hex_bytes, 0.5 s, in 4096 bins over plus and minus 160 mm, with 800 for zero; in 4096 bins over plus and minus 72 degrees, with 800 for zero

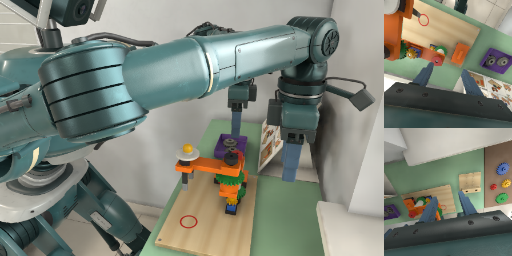R 166 262 409, 0 100 0, -26 0 -97, 50. L 114 307 663, 0 100 0, 14 0 99, 68. Base. Camera 1253, 0 42 91, 100 0 0

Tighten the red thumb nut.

8008008008008008008B78EBB806598008008005CF800800800
